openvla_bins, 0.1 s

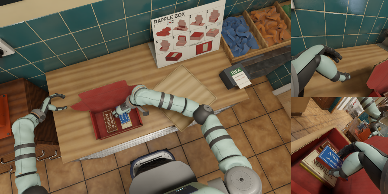R -119 87 934, -9 32 94, -94 28 -18, 41, tips 13 14 104, 19 66 106, 4 68 105. L -408 25 890, 72 -4 69, 32 90 -28, 44, tips 12 -11 104, 18 -68 105, 3 -67 105. Base. Camera 1010, 1 -30 -95

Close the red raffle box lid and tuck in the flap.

128 131 138 128 128 128 82 128 128 128 128 128 128 128 128 128 128 128 128 128 128 128 140 128 128 128 128 128 128 128 128 128 128 128 128
